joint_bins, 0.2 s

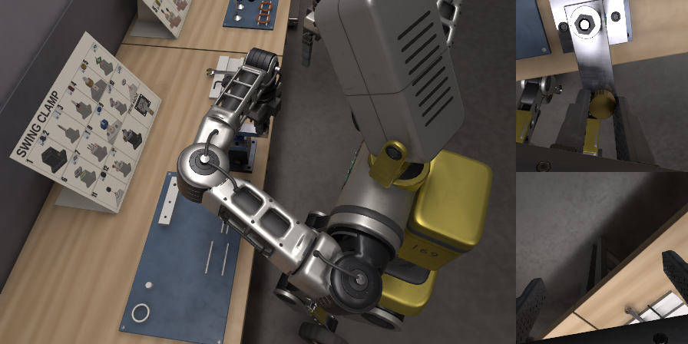R joints 0 103 20 121 -68 100 -130, 309 -360 234, 0 0 -100, 25 97 0, 110. L joints 103 -6 -94 83 -77 87 84, 364 -118 156, 0 0 -100, -8 -100 0, 23. Torso joints 347. Base. Camera 108 393 898, 24 -44 -87, -90 -44 -2

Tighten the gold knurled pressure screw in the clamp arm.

128 128 128 128 128 128 128 255 123 127 133 126 123 133 36 0 128 128 128 128
